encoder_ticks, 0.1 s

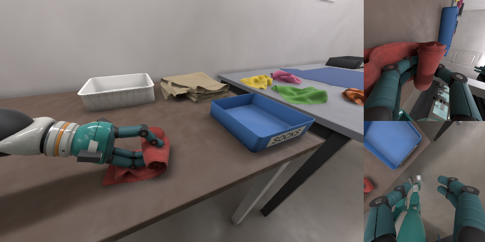R joints 114 86 -95 108 -68 86 -37, 415 -316 281, 0 1 -100, -20 -98 -1, 55, tips 0 -37 145, 12 35 147, -12 35 147. L joints 44 71 -76 119 -120 -1 -4, 381 102 40, 38 -82 -44, 19 -39 90, 13, tips 0 16 146, 12 -13 147, -12 -14 147. Torso joints 484. Base. Head 8 35. Camera 195 12 257, 81 11 -57, 14 -99 0
3341,3030,965,3277,1270,3027,1631,55,0,-37,145,12,35,147,-12,35,147,2550,2855,1181,3399,684,2036,2006,13,0,16,146,12,-13,147,-12,-14,147,484,0,0,2048,2139,2446

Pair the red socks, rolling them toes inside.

3341,3030,965,3277,1270,3027,1631,55,0,-37,146,12,35,147,-12,35,147,2552,2854,1178,3398,685,2033,2006,10,0,15,146,12,-11,146,-12,-13,147,484,0,0,2048,2138,2446
